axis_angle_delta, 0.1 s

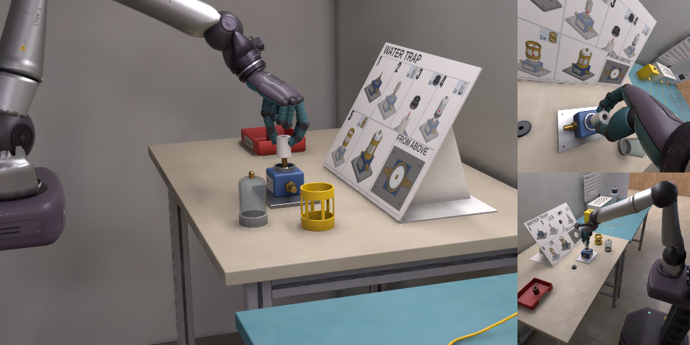R 585 4 117, 0 0 -100, 80 -60 0, 18, tips 15 28 124, 24 59 125, 7 64 125, -11 43 56, -22 41 51. Base. Camera 137 -1566 494, 23 94 -26, 97 -25 -3

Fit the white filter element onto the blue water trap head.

position: 0.0 0.0 -0.7; gripper: 0.3; thumb: 0.2 1.9 -0.6; index: -0.3 -0.9 -0.3; middle: 0.0 -1.0 -0.4; ring: 0.0 0.0 0.0; little: 0.0 0.0 0.0
